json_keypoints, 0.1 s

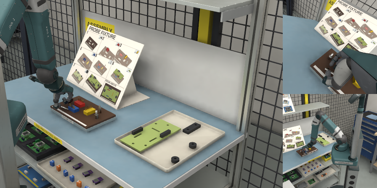R 509 -130 883, 12 17 -98, 82 -57 1, 9, tips 17 30 106, 18 64 107, 6 43 74. Base. Camera -906 -447 1608, 91 -1 -42, 0 -100 1
{"arm": {"points": [494.2, -150.1, 1000.3, 497.1, -121.7, 882.8, 520.9, -138.2, 883.0], "thumb": [17.4, 29.7, 106.0], "index": [17.8, 63.9, 107.4], "middle": [6.3, 43.3, 74.1]}, "base": [0.0, 0.0, 0.000]}

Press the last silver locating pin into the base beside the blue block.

{"arm": {"points": [494.3, -150.2, 998.2, 497.1, -121.7, 880.7, 520.9, -138.1, 880.9], "thumb": [17.6, 29.5, 105.9], "index": [17.3, 63.4, 107.2], "middle": [6.2, 43.4, 73.6]}}
